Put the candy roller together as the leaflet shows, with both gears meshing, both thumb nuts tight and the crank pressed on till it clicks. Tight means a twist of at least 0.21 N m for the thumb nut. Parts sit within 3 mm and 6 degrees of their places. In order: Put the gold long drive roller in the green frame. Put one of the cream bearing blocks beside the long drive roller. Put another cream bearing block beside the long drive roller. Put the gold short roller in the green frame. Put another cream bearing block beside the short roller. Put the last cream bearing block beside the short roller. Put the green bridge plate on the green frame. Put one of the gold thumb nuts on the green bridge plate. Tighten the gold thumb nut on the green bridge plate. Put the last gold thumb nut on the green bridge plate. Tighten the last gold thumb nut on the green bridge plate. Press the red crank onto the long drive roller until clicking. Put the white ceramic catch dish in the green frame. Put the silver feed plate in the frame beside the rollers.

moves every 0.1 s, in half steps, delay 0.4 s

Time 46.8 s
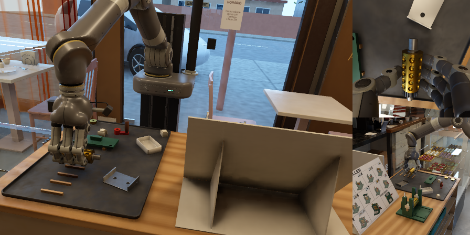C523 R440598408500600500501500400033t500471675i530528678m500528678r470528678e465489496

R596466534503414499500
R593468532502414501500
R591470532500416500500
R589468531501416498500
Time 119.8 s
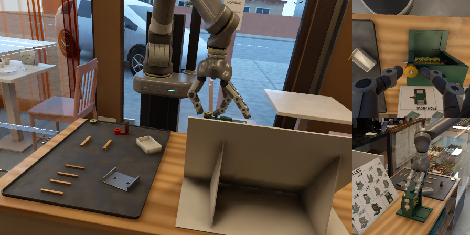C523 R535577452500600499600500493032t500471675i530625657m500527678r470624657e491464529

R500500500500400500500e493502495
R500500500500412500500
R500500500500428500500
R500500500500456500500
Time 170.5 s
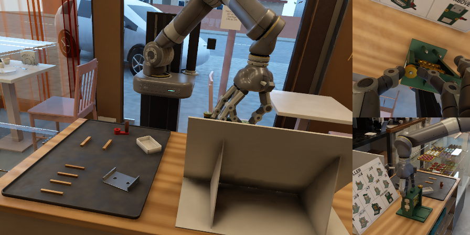C523 R563577437500600500401500489022t500476675i530595676m500521677r470595676e535481528

R498500499500426500500t500499500m500500499
R498500499500404500500i500509496m500502500r500508496
R498498499500394500500t500499500i500517491r500517491
R500498500501394498500i500520488m500503501r500520488
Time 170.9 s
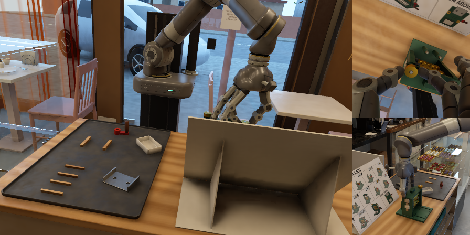C523 R563577437500600500402500479027t500473675i530595676m500524678r470595676e534480527

R499500502503396499500i500519487r500519487
R497500501502394501500i500513490r500512490
R500500500500394500500t500499501i500508493r500509493e483496489
R500500500500394500500i500504497r500505496
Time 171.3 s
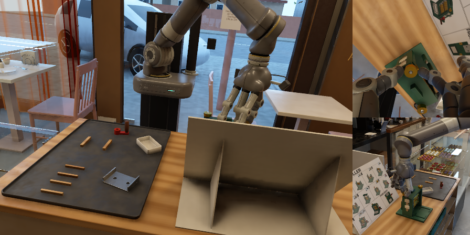C523 R563577437500600500438499422030t500472675i530603673m500525678r470602673e528478525

R500500500500394500500i500503497r500503497
R498500499500396500500i500505496
R498500499500398500500r500501499
R499498502500400500500r500503497
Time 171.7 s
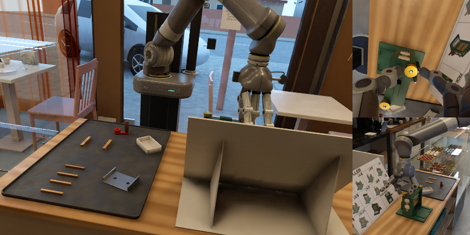C523 R563577437500600500505500400032t500471675i530621660m500527678r470620661e523477522

R497500501500400500500r500503497
R498500499502400501500r500505496
R500500500502400501500
R502500501500400500500r500505496e486500491
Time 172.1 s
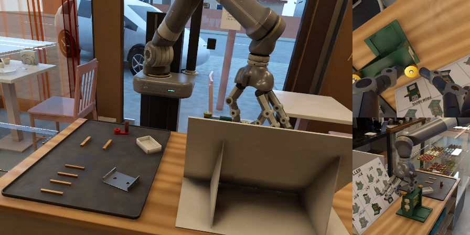C523 R563577437500600500582500443033t500471676i530624657m500527678r470620661e518476519

R500500500501400498500r500503497e488500493
R500500500500398500500r500501499
R498500499500400500500
R500500500502400501500
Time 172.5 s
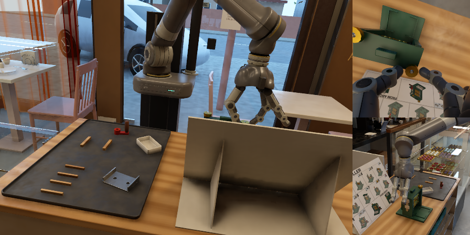C523 R563577437499600500598501518033t500471676i530625657m500527678r470622659e513476516

R500500500500410500500
R500500500500428500500
R499498502500452500500
R500498500500480500500
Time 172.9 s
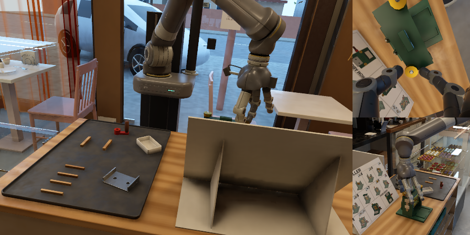C523 R563577437500600500557500582033t500471676i530625657m500527678r470625657e510476514

hold
hold
hold
Rt500501499m500498499
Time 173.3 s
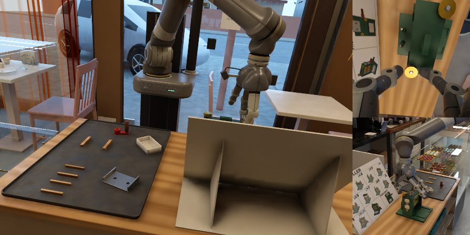C523 R562577437500600500504500600033t500471676i530625657m500527678r470625657e507476512

R500500500500502500500t500509497i500497503m500487496r500497502
Rt500504500i500500499m500496500r500500499
R498500499500506500500t500504501m500502501r500501499
R498500499500526500500t500506499i500499500m500489497r500500501
R500500500500548500500t500517493i500498501m500472488r500496504
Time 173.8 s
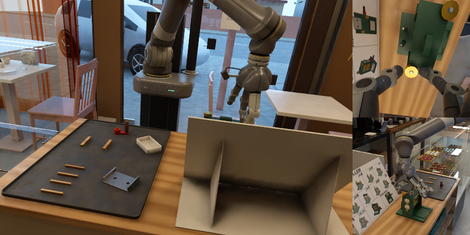C523 R563577437499600500503500600032t500471676i530625657m500527678r470625657e507476512

R502500501500572500500t500522490i500496503m500464482r500493506
R500500500500592500500t500517492i500494504m500472487r500492506
R500498500498600499500t500516494i500495503m500474490r500492506
R500498500498602499500t500514495i500498502m500477491r500492506
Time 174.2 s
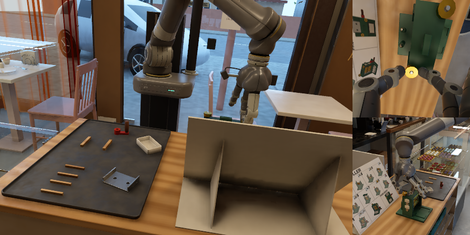C523 R562577437499600500513500599024t500476676i530620661m500523678r470625657e507476512

R500498500500602500500t500513495i500501499r500492505e524500515
R499498497500600500500t500512496m500479493r500492505
R499500497500600500500t500511496i500499500m500481493r500492505
R499500497500600500500i500495503r500492505
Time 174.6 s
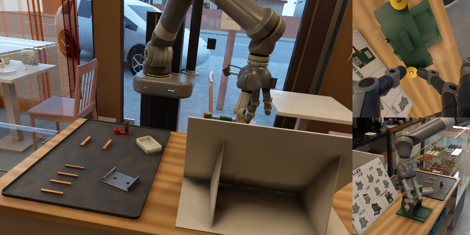C523 R563577437500600500570500571020t500478675i530608670m500521677r470616664e510476514

R499500497499600502500t500510497i500494504m500483494r500492505
R498500499499600502500t500509497i500494503m500485495r500493503
R498500499500602500500t500508497i500497501m500486495r500496502
R498500499500604500500m500487496r500497501
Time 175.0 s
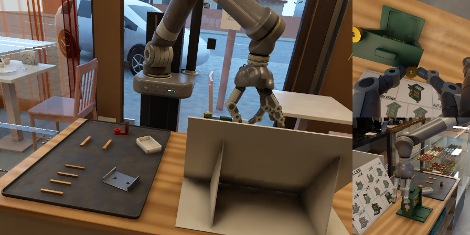C523 R563577437500600500599500510020t500477675i530608670m500521677r470607670e515476517

R498500499500606500500t500507498i500497501m500488496r500497501e527504514
R498500499500606500500i500495502
R497500501500606500500i500495502m500489496
R497500501500606500500i500496502
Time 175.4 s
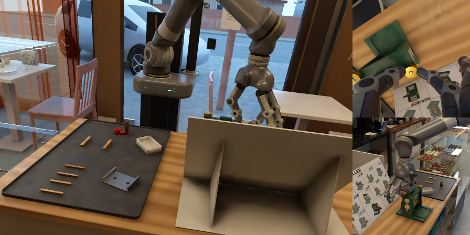C523 R563577437500600500571500429021t500477675i530601674m500521677r470597675e519476520

R497500501499606502500m500490497
R497502501499606502500
R497500501500606500500
R498500499500604500500t500506498e533512514
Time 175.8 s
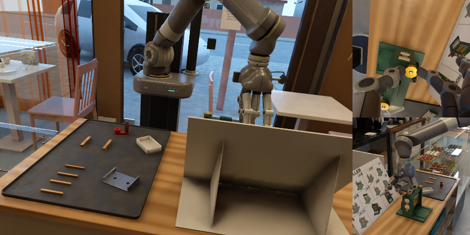C523 R563577437500600500507500400021t500476676i530598675m500521678r470594676e524477523

R498500499500594500500
R499500502500576500500m500492497
R499500502500548500500t500506498
R500500500500520500500
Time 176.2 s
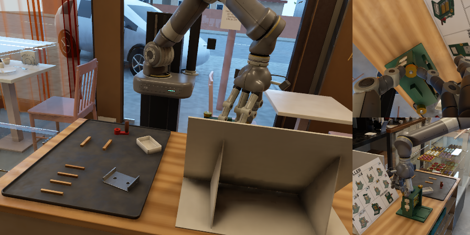C523 R563577437500600500424500435021t500476676i530595676m500521678r470594676e529478525

Rm500493498
hold
Rt500507498m500491497
Rt500504499m500495499
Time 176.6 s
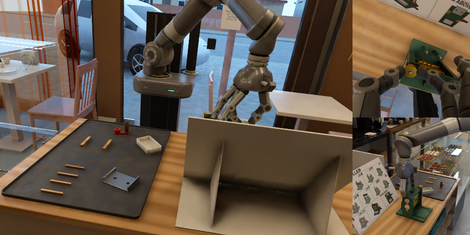C523 R563577437500600500401500487021t500476676i530595676m500520678r470594676e535480528

R500500500500498500500t500499500m500499500
Rt500498500m500501500
R500500500500498500500t500497500m500503500
R500500500500486500500t500496500m500504500
R500500500500464500500
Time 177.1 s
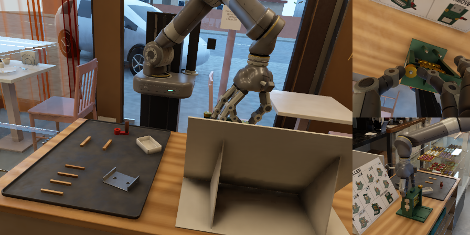C523 R563577437500600500401500489022t500476676i530595676m500521678r470594676e535480528

R498500499500438500500t500498500i500507497r500507497
R497500501500412500500i500517491m500502500r500518490
R499500502500398500500i500522486r500520489
R500498500500396500500i500520486r500519488
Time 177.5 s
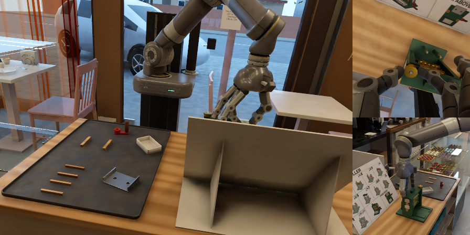C523 R563577437500600500401500484027t500473676i530595676m500524678r470594676e534480527

R500500500500394500500i500514490r500514490
R500500500503394499500i500508493r500508493
R500498500503394499500i500504497r500505496e481496489
R500498500500394500500i500502498r500504496
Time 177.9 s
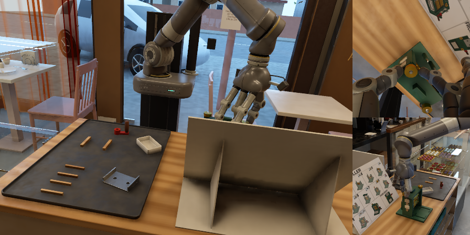C523 R563577437500600500430500429032t500471676i530609669m500526678r470609669e529478525

R499500502500396500500
R498500499500396500500r500502498
R498500499500396500500i500502498
R500500500500398500500i500503497
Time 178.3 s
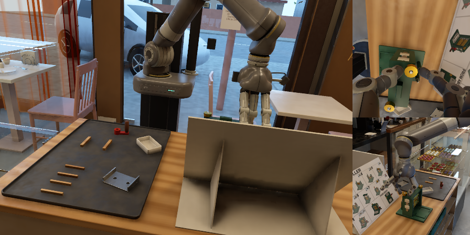C523 R563577437500600500505500400032t500471676i530623658m500527678r470621660e524477522

R500500500500400500500i500503497
R498500499502400501500t500499500
R500500500502400501500i500503497
R500500500500400500500i500506495
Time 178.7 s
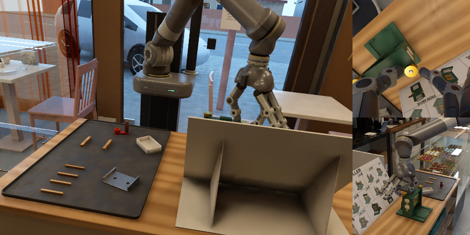C523 R563577437500600500576500435032t500471676i530620661m500527678r470625657e519476519

R500500500500400500500e486500493
R500500500501400498500i500505496e488502493
R500500500500400500500i500503497
R500500500500400500500
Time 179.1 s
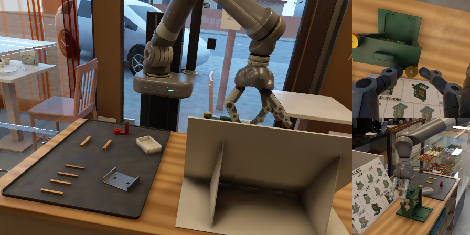C523 R563577437499600500600501508032t500471676i530618663m500527678r470625657e514476516

R499500502500402500500
R498500499500418500500
R500500500500438500500
R500500500500468500500
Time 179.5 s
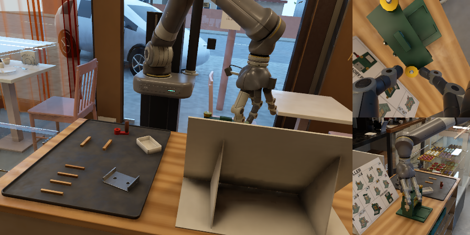C523 R563577437500600500565500576033t500471676i530623658m500527678r470625657e510476514

hold
R500498500500500500500
hold
Rt500504500m500496500
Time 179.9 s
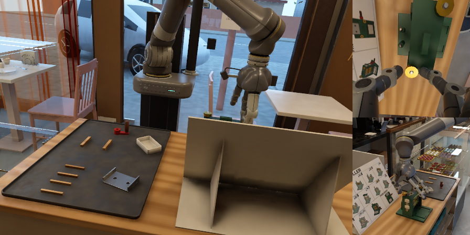C523 R563577437500600500507500600033t500471676i530625657m500527678r470625657e507476512

Rt500505500m500495500
R500500500500502500500m500495500
Rm500496499
R500500500500506500500t500509497i500495504m500485494r500495504
R500500500500526500500t500514494i500493506m500476490r500493506
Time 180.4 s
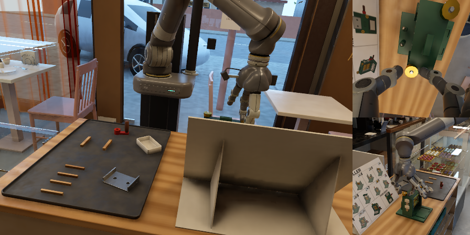C523 R563577437500600500503500600032t500471676i530625657m500526678r470625657e507476512

R498500499500548500500i500493506m500478491r500493506
R500498500500572500500t500514495i500492506m500478491r500492506
R500498500500592500500i500492506m500477491r500492506
R500498500500600500500t500514495i500492506m500476490r500492506
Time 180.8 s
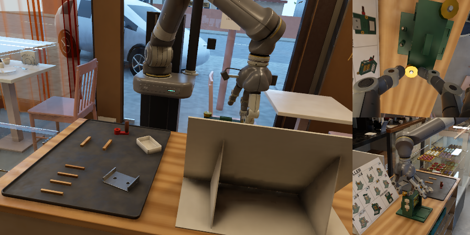C523 R563577437500600500505500600023t500476676i530624658m500522678r470624658e507476512

R498498499500600500500i500492505r500492505
R498498499500600500500i500492505m500477491r500492505
R498498499500600500500i500492505r500492505e524498515
R498498499499602502500i500492505m500478491r500492505
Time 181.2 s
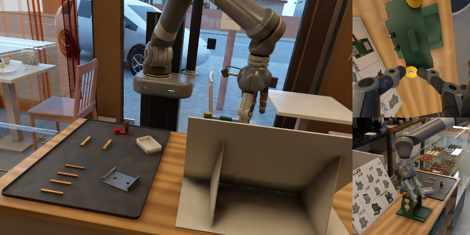C523 R563577437500600500555500583020t500477675i530614665m500521677r470614665e509476513

R500498500499602502500
R498500499500600500500t500513496m500479492
R498500499500600500500
R500498500499602502500t500512496
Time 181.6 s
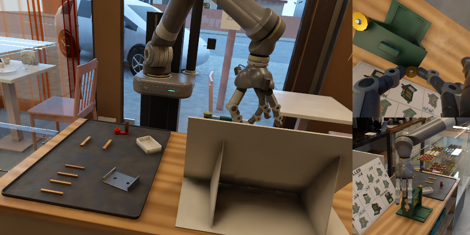C523 R563577437500600501598500520020t500477675i530605672m500521677r470605672e514476516

R500498500499604502500m500480493
R500498500498604499500t500511496m500482493
R500500500498604499500
R500500500500606500500t500510496m500484494e529506515
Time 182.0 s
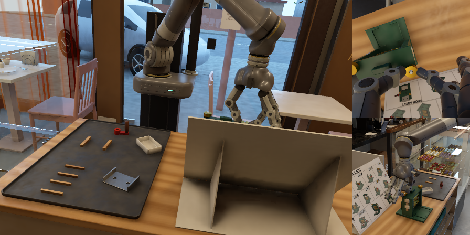C523 R563577437500600501583500444020t500477675i530599675m500521677r470599675e518476519

R500500500500606500500t500509497m500485495
R500500500500604500500m500486495
R500500500500606500500
R500500500500606500500
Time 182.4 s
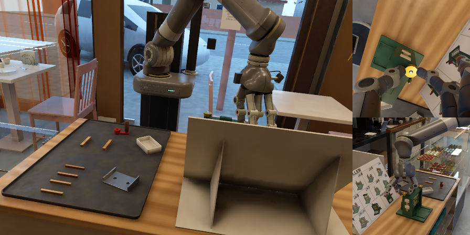C523 R563577437500600500517500401021t500477675i530599675m500520677r470599675e522476521

R500500500500606500500
R500500500500594500500
R500500500499574502500
R500500500499548502500e520508510
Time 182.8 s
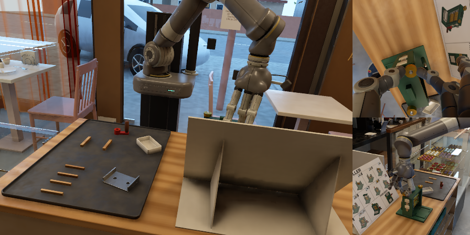C523 R563577437500600500439500421021t500476675i530599675m500520678r470599675e528478524

R500500500500520500500e513506505
hold
R501500498500500500500
hold
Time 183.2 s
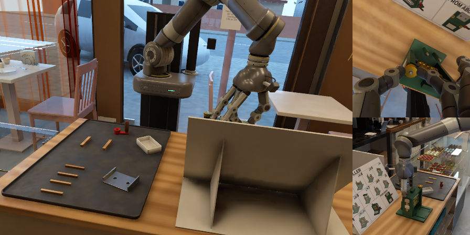C523 R563577437500600500403500474021t500476675i530599675m500520678r470599675e533480527

hold
Rt500504499m500493498
R500500500500498500500t500501500m500499500
R500500500500496500500t500498500m500501500
R500500500500494500500t500497500m500502500
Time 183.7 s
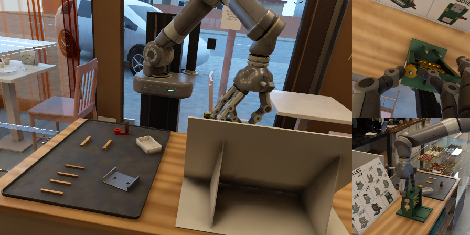C523 R563577437500600500401500489021t500476675i530599675m500520678r470599675e535481527

R500500500500476500500t500496500m500503500
R500500500500452500500
R498500499500424500500m500502500
R498500499501404498500i500511494m500502500r500511494
R499500502501398498500t500499500i500518488m500502500r500518488
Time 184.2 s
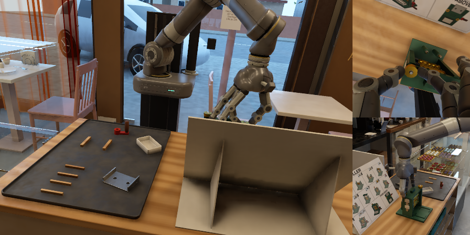C523 R563577437499600500401500486025t500474676i530599675m500523678r470599675e535481527

R499498502500396500500i500517488r500517488
R499500502500396500500
R498500499500396500500r500508494
R498500499500396500500r500507495
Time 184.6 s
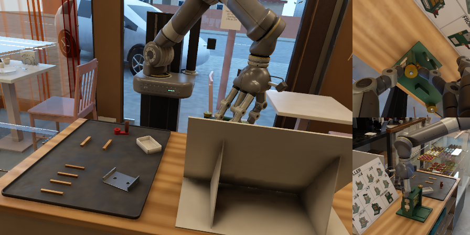C523 R563578437500600500423500437030t500472676i530601674m500525678r470602674e530479525

R500500500502396501500r500505496
R500498500502396501500r500505496e485498490
R498500499500396500500i500506495r500505495
R499500502501396498500r500505495
